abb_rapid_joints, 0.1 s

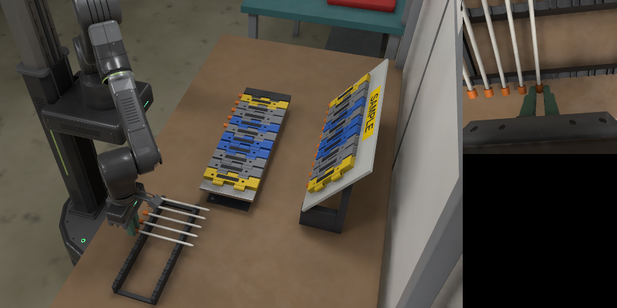R joints 49 52 71 0 57 -49, 398 -484 40, 1 0 -100, 0 -100 0, 12. Torso joints 480. Base. Camera 862 -1085 1009, -22 67 -70, 95 30 -1
MoveAbsJ [48.8,52.3,70.6,0.3,56.9,-48.8], vmax, fine, tool0;
g_MoveTo 11.8;
Set_torso [480.0];
Set_base [0.0,0.0,0.0];

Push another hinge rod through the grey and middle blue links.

MoveAbsJ [48.5,50.7,71.4,0.3,57.7,-48.5], vmax, fine, tool0;
g_MoveTo 0.0;
Set_base [0.1,0.2,0.0];
